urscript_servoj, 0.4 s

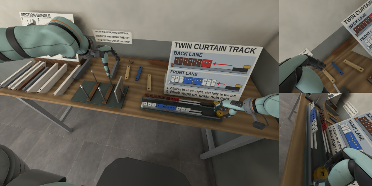R joints 47 84 -61 105 112 -40 -19, 457 -314 52, 0 0 -100, 63 77 0, 16, tips 14 20 105, 12 60 105, 5 37 58. L joints 82 87 -64 129 89 -68 89, 469 203 262, 7 -22 -97, -99 8 -9, 81, tips 13 10 103, 18 -87 105, 4 -89 105. Torso joints 269. Base. Head 12 46. Camera 122 16 551, 61 14 -78, 20 -98 -2
servoj([0.8209, 1.4689, -1.0665, 1.8404, 1.9536, -0.7008, -0.3288]) # right
rq_move(205) # right
set_thumb([0.014, 0.020, 0.105]) # right
set_index([0.012, 0.060, 0.105]) # right
set_middle([0.005, 0.037, 0.058]) # right
servoj([1.4327, 1.5216, -1.1134, 2.2486, 1.5563, -1.1864, 1.5474]) # left
rq_move(0) # left
set_thumb([0.013, 0.010, 0.103]) # left
set_index([0.018, -0.087, 0.105]) # left
set_middle([0.004, -0.089, 0.105]) # left
set_torso([0.269])
set_base([0.000, 0.000, 0.0000])
set_head([0.2011, 0.8005])

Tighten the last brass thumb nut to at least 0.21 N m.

servoj([0.8213, 1.4693, -1.0669, 1.8407, 1.9526, -0.7007, -0.3272]) # right
rq_move(200) # right
set_thumb([0.000, 0.020, 0.105]) # right
set_index([0.025, 0.059, 0.105]) # right
set_middle([0.005, 0.037, 0.057]) # right
set_thumb([0.013, 0.010, 0.104]) # left
set_index([0.018, -0.089, 0.105]) # left
set_middle([0.004, -0.090, 0.105]) # left
set_base([0.000, 0.000, -0.0001])
set_head([0.2039, 0.7993])
